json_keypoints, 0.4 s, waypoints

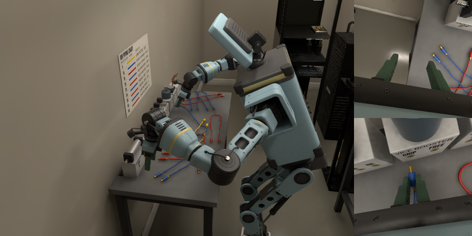R 578 -365 52, 42 0 -91, -1 -100 0, 13. L 503 439 188, 16 0 -99, -1 -100 0, 60. Base. Camera 148 1340 916, 22 -85 -48, -97 -23 -4
{"right": {"points": [527.5, -364.2, 160.3, 578.6, -348.0, 51.6, 578.3, -381.2, 51.6]}, "left": {"points": [483.6, 439.4, 306.9, 502.8, 399.5, 188.4, 503.3, 479.4, 188.6]}, "base": [0.0, 0.0, 0.000]}

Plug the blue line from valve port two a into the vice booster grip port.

{"right": {"points": [528.8, -365.1, 157.8, 579.4, -354.3, 49.1, 579.6, -374.6, 49.1]}}
